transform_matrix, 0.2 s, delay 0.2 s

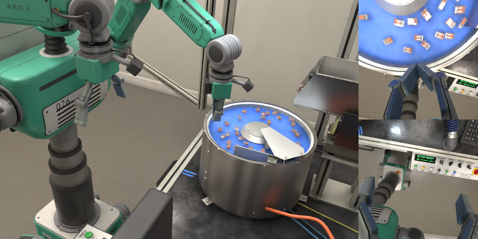R 413 -233 237, 0 0 -100, 0 -100 0, 116. L 543 123 64, 0 0 -100, 55 -84 0, 0. Base. Camera 859 -728 651, -38 74 -56, 88 48 4
right matrix: 1.000 0.000 -0.002 0.413 0.000 -1.000 0.002 -0.233 -0.002 -0.002 -1.000 0.237; gripper: 0.116
left matrix: 0.837 0.547 0.000 0.543 0.547 -0.837 -0.002 0.123 -0.001 0.002 -1.000 0.064; gripper: 0.000
base: 0.000 0.000 0.000

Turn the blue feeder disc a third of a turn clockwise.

right matrix: 1.000 0.000 -0.002 0.414 0.000 -1.000 0.002 -0.233 -0.002 -0.002 -1.000 0.237
left matrix: 0.838 0.546 0.000 0.544 0.546 -0.838 -0.003 0.122 -0.001 0.002 -1.000 0.059
